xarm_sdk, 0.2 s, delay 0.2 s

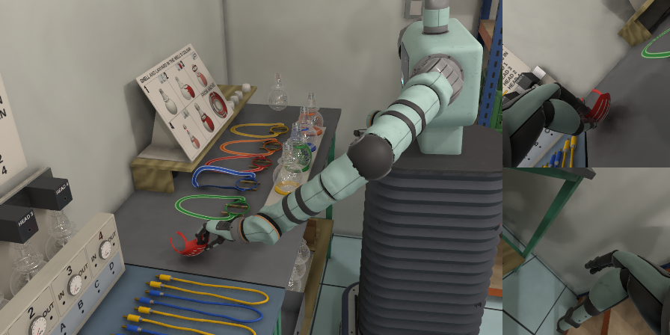R 126 -381 723, 0 -1 -100, -10 -99 1, 81, tips 13 -9 104, 20 87 105, 5 87 105. L 583 431 846, 49 -9 -87, -85 16 -50, 0, tips 11 -37 104, 16 -44 106, 6 -46 105. Base. Camera 270 1400 1596, 17 -87 -47, -98 -17 -5
right.set_servo_cartesian([125.9, -380.8, 722.8, 179.7, 0.2, -6.0])
right.set_gripper_position(850)
right.move_thumb(12.9, -8.9, 103.8)
right.move_index(19.9, 87.1, 105.0)
right.move_middle(5.2, 87.5, 105.2)
left.set_servo_cartesian([583.3, 430.5, 845.5, -150.1, -0.1, -100.5])
left.set_gripper_position(0)
left.move_thumb(11.3, -36.5, 104.0)
left.move_index(16.3, -44.4, 106.0)
left.move_middle(6.1, -45.7, 104.6)
base.move(0.0, 0.0, 0.0)

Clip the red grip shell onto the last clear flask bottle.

right.set_servo_cartesian([125.8, -380.8, 722.8, 179.7, 0.2, -6.0])
right.move_index(19.9, 87.2, 105.2)
right.move_middle(5.1, 87.2, 105.7)
left.set_servo_cartesian([583.4, 430.9, 873.3, -150.1, -0.2, -100.5])
left.move_thumb(15.5, -57.7, 93.7)
left.move_index(16.4, -30.8, 100.3)
left.move_middle(4.7, -36.2, 99.8)
